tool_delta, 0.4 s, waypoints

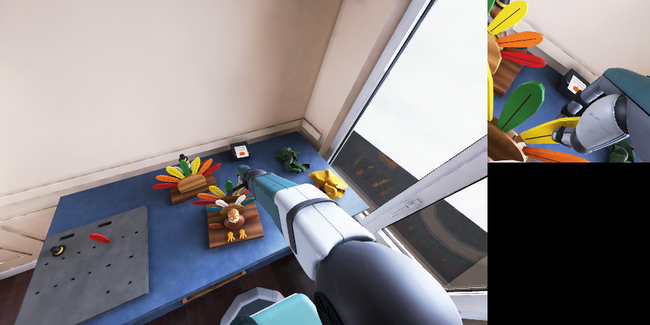R -10 605 392, -7 99 8, -20 -9 98, 2, tips 15 37 124, 21 54 125, 4 54 126. Base. Head 70 50. Camera 855, 0 77 64, 100 0 0

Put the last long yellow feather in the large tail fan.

R501499505500499501498t500510497i500493498m500496498 B500500499 E499500
